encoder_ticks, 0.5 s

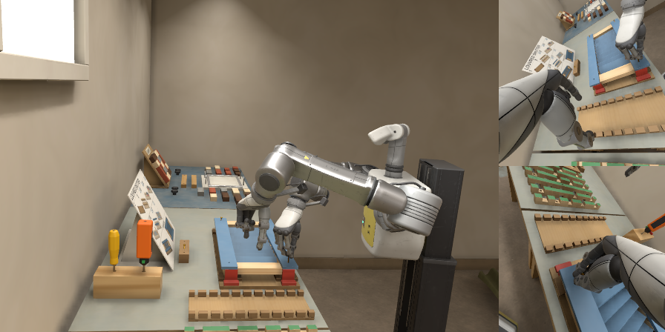R joints 103 14 -78 111 71 -67 74, 423 261 941, -12 -9 -99, 61 78 -14, 0, tips 18 47 134, 26 57 135, 7 54 134, -11 45 63. L joints 73 102 -55 92 133 -79 -45, 535 520 1073, 0 -1 -100, -53 85 0, 44, tips 12 -9 132, 16 -93 134, 7 -47 80, -11 -43 71. Torso joints 597. Base. Camera 484 1606 1475, 7 -98 -18, -99 -8 6
3221,2209,1157,3316,2856,1285,2886,0,18,47,134,26,57,135,7,54,134,-11,45,63,2874,3211,1426,3097,3566,1150,1530,44,12,-9,132,16,-93,134,7,-47,80,-11,-43,71,597,0,0,2048

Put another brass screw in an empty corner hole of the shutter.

3210,2207,1147,3317,2839,1291,2891,0,18,51,133,25,55,134,7,54,134,-11,45,63,2874,3211,1426,3097,3566,1150,1530,45,12,-9,132,16,-92,133,7,-47,79,-11,-43,71,597,0,0,2048
